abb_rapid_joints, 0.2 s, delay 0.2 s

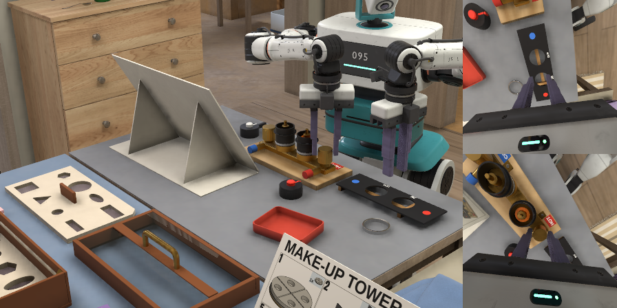R joints 101 -5 -81 65 96 -102 -140, 462 77 74, 0 0 -100, -53 85 0, 41. L joints 121 44 -110 83 111 -95 -72, 508 286 98, 0 0 -100, -95 31 0, 34. Torso joints 205. Base. Camera 1863 887 791, -72 -57 -41, -61 79 -3
T_ROB_R: MoveAbsJ [100.7,-4.9,-81.0,65.4,96.5,-101.7,-140.3], vmax, fine, tool0;
T_ROB_R: g_MoveTo 40.6;
T_ROB_L: MoveAbsJ [120.6,44.4,-109.8,83.1,110.8,-95.0,-72.3], vmax, fine, tool0;
T_ROB_L: g_MoveTo 33.6;
Set_torso [204.8];
Set_base [0.0,0.0,0.0];

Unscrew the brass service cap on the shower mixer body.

T_ROB_R: MoveAbsJ [101.4,-4.6,-82.2,65.6,97.7,-100.9,-89.8], vmax, fine, tool0;
